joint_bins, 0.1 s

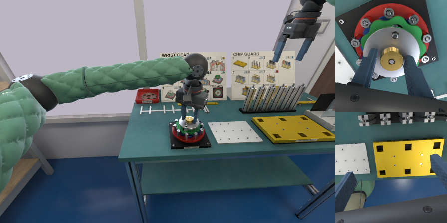R joints -3 115 16 98 117 -97 14, 613 -643 299, 0 0 -100, 0 -100 0, 110. L joints 95 8 -82 107 96 -96 -126, 577 -218 90, 0 0 -100, 71 71 0, 40. Torso joints 445. Base. Camera 147 -27 425, 82 -19 -54, -23 -97 0

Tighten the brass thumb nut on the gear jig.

128 128 128 128 128 128 128 255 130 128 126 128 130 130 169 92 128 128 128 128
